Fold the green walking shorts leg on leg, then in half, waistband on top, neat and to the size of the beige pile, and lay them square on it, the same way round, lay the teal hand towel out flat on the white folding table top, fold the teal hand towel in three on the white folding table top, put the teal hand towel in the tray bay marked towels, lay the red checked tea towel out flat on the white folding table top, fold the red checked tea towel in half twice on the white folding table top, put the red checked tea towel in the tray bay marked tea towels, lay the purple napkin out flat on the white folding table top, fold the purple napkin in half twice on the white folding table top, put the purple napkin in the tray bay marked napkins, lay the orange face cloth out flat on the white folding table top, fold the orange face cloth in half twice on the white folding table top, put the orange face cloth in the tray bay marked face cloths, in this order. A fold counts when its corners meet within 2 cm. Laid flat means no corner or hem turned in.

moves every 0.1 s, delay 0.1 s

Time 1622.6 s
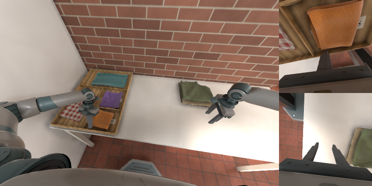C551 R614658325500600500514500599060e659559260 L406687320488588454597500476000e357595296 E508550

L500512500
L500510501
L500507501
L500503503
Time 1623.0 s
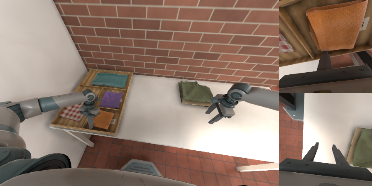C551 R614658325500600500514500599060e659559260 L406690320488588454597500476000e358596297 E508550

L500501505
L501500506
L501500506
L502500505
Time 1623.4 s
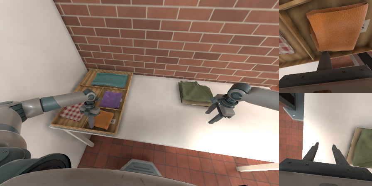C551 R614658325500600500514500599060e659559260 L406691322489588454597500476000e359597298 E508550

L502499503
L501499502
hold
L500499500
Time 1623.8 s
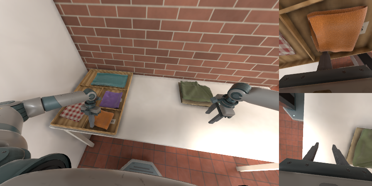C551 R614658325500600500514500599060e659559260 L407691323488588454597500476000e359597299 E508550

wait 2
L500499497
L499498495
L499497494
L499495493
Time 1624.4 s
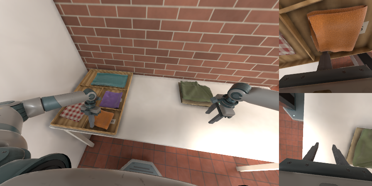C551 R614658325500600500514500599060e659559260 L407691322488588454597500476000e359597298 E508550

L499490494
L499485496
L500482496504500499500
L501481495508500498500
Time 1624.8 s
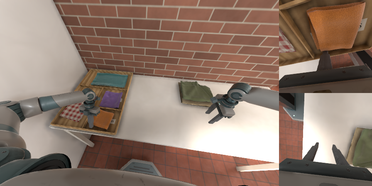C551 R614658325500600500514500599060e659559260 L407688321489588455597500476000e358595298 E508550

L504480494513500497500
L506480493516500496500
L507482492516500496500
L507485492513500496500
